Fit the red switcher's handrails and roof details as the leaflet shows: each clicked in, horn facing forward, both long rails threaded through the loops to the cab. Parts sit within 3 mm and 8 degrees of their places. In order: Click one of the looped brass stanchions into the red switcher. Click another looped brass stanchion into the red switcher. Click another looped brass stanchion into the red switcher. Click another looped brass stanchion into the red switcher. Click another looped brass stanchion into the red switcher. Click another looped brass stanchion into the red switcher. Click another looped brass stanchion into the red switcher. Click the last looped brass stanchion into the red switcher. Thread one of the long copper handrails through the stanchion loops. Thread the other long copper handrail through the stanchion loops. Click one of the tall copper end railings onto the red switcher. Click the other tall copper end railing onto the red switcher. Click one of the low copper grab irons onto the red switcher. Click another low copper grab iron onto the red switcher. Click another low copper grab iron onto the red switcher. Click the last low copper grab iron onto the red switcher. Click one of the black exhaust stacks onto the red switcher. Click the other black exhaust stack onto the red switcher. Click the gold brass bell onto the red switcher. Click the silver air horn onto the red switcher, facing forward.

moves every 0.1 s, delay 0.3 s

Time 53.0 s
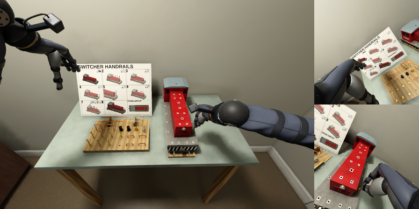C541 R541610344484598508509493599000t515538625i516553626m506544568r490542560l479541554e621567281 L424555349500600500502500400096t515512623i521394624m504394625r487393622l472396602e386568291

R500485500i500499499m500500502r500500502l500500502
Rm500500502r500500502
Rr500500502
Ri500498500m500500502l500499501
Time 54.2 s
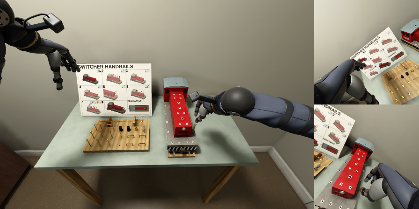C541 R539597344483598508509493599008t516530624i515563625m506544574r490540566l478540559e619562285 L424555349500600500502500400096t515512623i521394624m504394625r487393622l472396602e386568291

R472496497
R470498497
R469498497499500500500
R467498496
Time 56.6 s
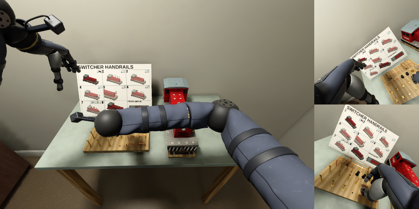C541 R454614336484598507509494599008t516530624i515563625m506544574r490540566l479539560e542569315 L424556349500600500502500400096t515512623i521394624m504394625r487393622l472396602e386569291

R484509499
R487508499
R490507499
R494507499
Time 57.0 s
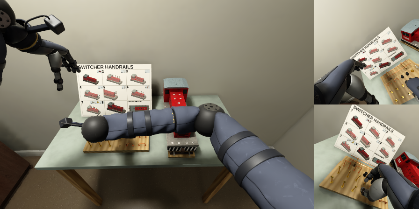C541 R446618336484598507509494599008t516530624i515563625m506544574r490540566l479539560e534570313 L424556349500600500502500400096t515512623i521394624m504394625r487393622l472396602e386569291

R499508500
R501510500
R501511500
R500510500
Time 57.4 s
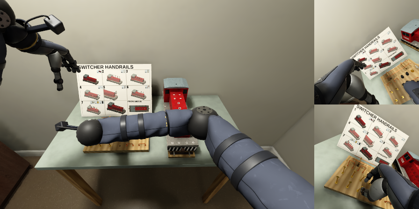C541 R444622335484598507509494599008t516530624i515563625m506544574r490540566l479539560e531572311 L424556349500600500502500400096t515512623i521394624m504394625r487393622l472396602e386569291

R500508499
R500504499499500500500
hold
hold
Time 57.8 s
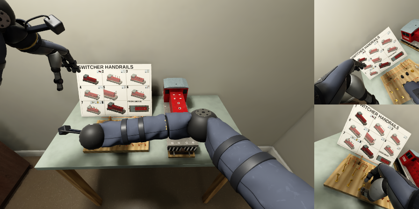C541 R444625335484598507509494599008t516530624i515563625m506544574r490540566l479539560e531574311 L424556349500600500502500400096t515512623i521394624m504394625r487393622l472396602e386569291

R500501500
R501501499t499503500i500496500
R501501499t500504500
Rt500504500i501495500
Rt500504500i501495500
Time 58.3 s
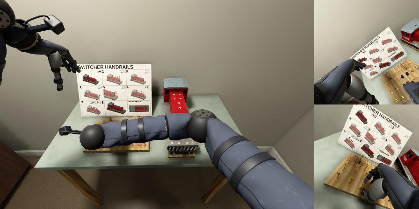C541 R444626335484598506509495599008t515531624i515562625m506544574r490540566l479539560e531574311 L424556349500600500502500400096t515512623i521394624m504394625r487393622l472396602e386569291

Rt500504500i501495500
Rt500504500i501495500
Rt500504500i501495500
Rt500501500i500497500
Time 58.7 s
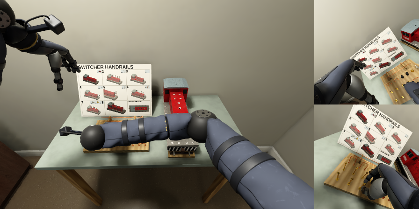C541 R444626335484598506509495599000t515536624i516556626m506544574r490540566l479539560e531574311 L424556349500600500502500400096t515512623i521394624m504394625r487393622l472396602e386569291

Rt500503499i500495498m500500499r500500499l500500499
Rt500505498i500494497m500500497r500500497l500500497
Rt501508498i501493498
Rm500500497r500500497l500500497
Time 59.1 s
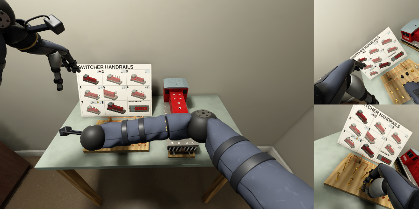C541 R444626335483598506509495599000t515537625i517553626m506544574r490540566l479539560e531574311 L424556349500600500502500400096t515512623i521394624m504394625r487393622l472396602e386569291

Rt501506498i501494498m500500497r500500497
Rt500504499i501494498m500500497r500501498l500501498
Ri501496499
Rr500501499
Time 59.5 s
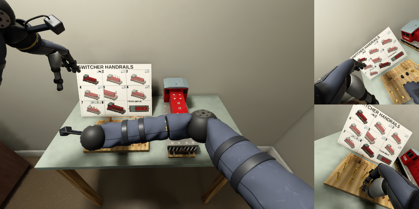C541 R444626335483598506509495599000t515539624i516552626m506544570r490540563l479540556e531574311 L424556349500600500502500400096t515512623i521394624m504394625r487393622l472396602e386569291

Rt501507498
R500500500
R500496500
R500492500
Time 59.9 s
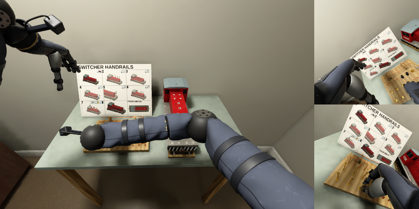C541 R444626335483598506509495599000t515537625i517551626m506544568r490541561l479541555e531574311 L424556349500600500502500400096t515512623i521394624m504394625r487393622l472396602e386569291

R500490500
R500490500
R500490500
R500489500
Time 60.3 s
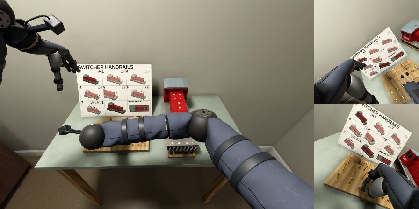C541 R444624335484598506509495599000t515538624i517552626m506544568r490541561l479541555e531573311 L424556349500600500502500400096t515512623i521394624m504394625r487393622l472396602e386569291

R500487500
R501485500
R503484500
R506485501
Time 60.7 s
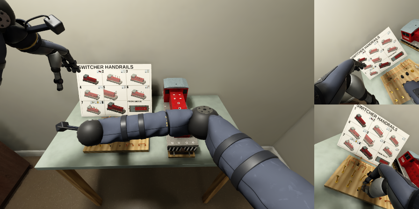C541 R444619335483598506509495599000t515538624i517552626m506544568r490541561l479541555e531570312 L424556349500600500502500400096t515512623i521394624m504394625r487393622l472396602e386569291

R513487502
R519489503
R522489504
R523489504
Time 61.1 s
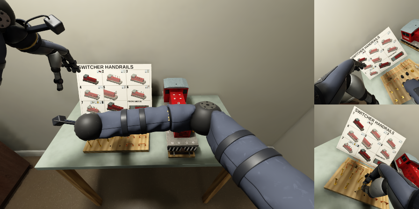C541 R446613335483598506509495599000t515538624i517552626m506544568r490541561l479541555e534567313 L424556349500600500502500400096t515512623i521394624m504394625r487393622l472396602e386569291

R525488504e526484506
R526488505e527483505
R528487506
R529487505
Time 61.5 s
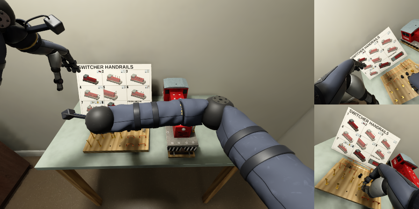C541 R456608337483598506509495599000t515538624i517552626m506544568r490541561l479541555e544562316 L424556349500600500502500400096t515512623i521394624m504394625r487393622l472396602e386569291

R530487505t501507498
R530486506
R530486507
R531485508i500495498m500500499
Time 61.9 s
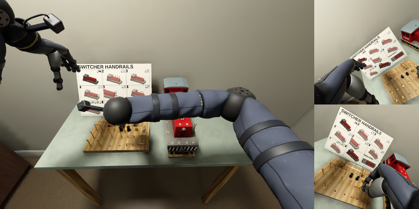C541 R468602339483598507509495599000t515538624i517552626m506544568r490541561l479541555e557557317 L424555349500600500502500400096t515512623i521394624m504394625r487393622l472396602e386568291

R532484508r500501499l500500499
R532485508500500500500
R532485508
R532484508i501494498
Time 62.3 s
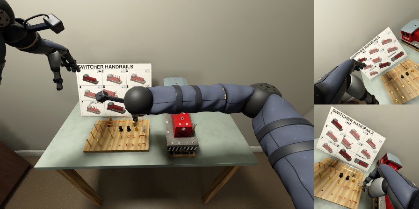C541 R481596342483598507509495599000t515539624i516552626m506544567r490541560l479541555e570554315 L424555349500600500502500400096t515512623i521394624m504394625r487393622l472396602e386568291

R532485508
R533486508
R534489509
R534493509e528508487
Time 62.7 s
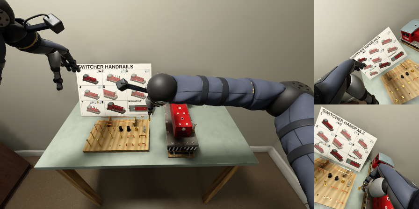C541 R495589346483598507509495599000t515539624i516552626m506544567r490542560l479541554e584551311 L424555349500600500502500400096t515512623i521394624m504394625r487393622l472396602e386568291

R534496510e527510486
R534498510e528506484
R534499509
R533499509
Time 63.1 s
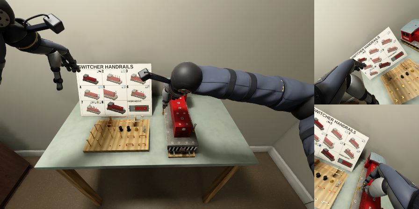C541 R510585350483598507509495599000t515539624i516552626m506544567r490542560l479541554e596553305 L424556349500600500502500400096t515512623i521394624m504394625r487393622l472396602e386569291

R532498509
R531499509
R526507509
R522515509
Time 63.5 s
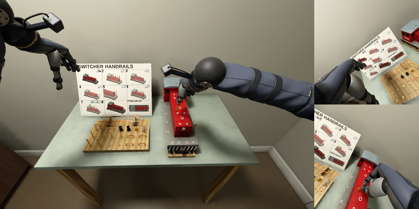C541 R526584354483598506509495599000t515539624i516552626m506544567r490542560l479541554e607553298 L424555349500600500502500400096t515512623i521394624m504394625r487393622l472396602e386568291

R520519509
R518519508
R514520506
R509519504
